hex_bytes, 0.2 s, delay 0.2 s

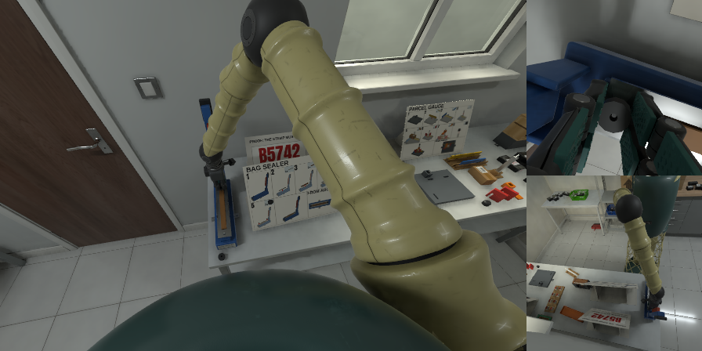R -198 740 590, -2 99 13, 21 13 -97, 24. Base. Head -8 49. Camera 846, 0 76 66, 100 0 0

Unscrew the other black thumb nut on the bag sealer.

8008008007EC808352D6D800800800800800
